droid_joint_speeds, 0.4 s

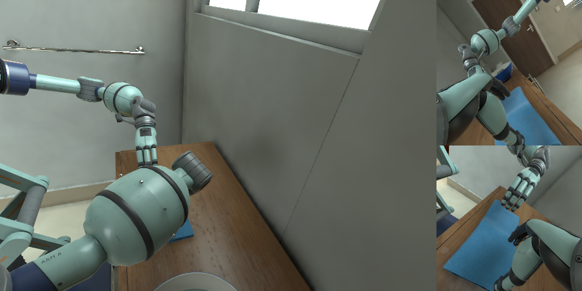R joints 81 49 -81 84 111 -71 -56, 568 -218 73, -1 -6 -100, 6 100 -6, 79, tips 15 0 124, 21 94 125, 4 94 125, -13 95 121. L joints 69 29 -73 94 108 -50 -44, 507 -52 84, -2 -36 -93, 4 93 -36, 80, tips 15 1 124, 21 -94 125, 4 -94 125, -13 -94 122. Torso joints 319. Camera 473 -627 548, 37 76 -53, 92 -37 11

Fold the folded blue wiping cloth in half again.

[-0.08, -0.33, 0.06, -0.19, 0.00, 0.10, -0.04, 0.17, 0.000, 0.000, 0.000, 0.000, 0.000, 0.000, 0.000, 0.000, 0.000, 0.000, 0.000, 0.000, 0.43, -0.52, -0.47, -0.21, -0.53, -0.11, 0.85, 0.17, 0.000, 0.000, 0.000, 0.000, 0.000, 0.000, 0.000, 0.000, 0.000, 0.000, 0.000, 0.000, 0.001]
